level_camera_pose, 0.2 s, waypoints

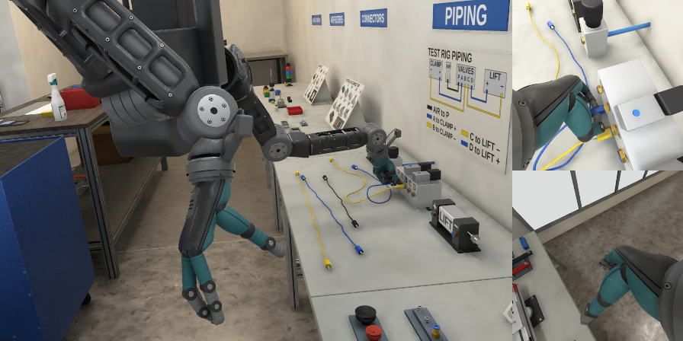R -38 315 514, 55 82 -13, -72 40 -57, 96, tips 15 -12 123, 21 106 124, 4 106 125, -13 107 122. L 459 612 1560, 42 81 -41, 6 -47 -88, 3, tips 17 -34 106, 18 -59 108, 6 -45 63, -10 -44 55. Base. Camera 1447, -3 31 95, 100 9 0
R490579378555582487428540443096t500500500i500500500m500500500r500500500 L615653640542581459506453412003t500500500i500500500m500500500r500500500 B500500500

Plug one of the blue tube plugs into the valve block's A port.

L614653640542581459506453412007t500504500i500496499m500499499r500501500
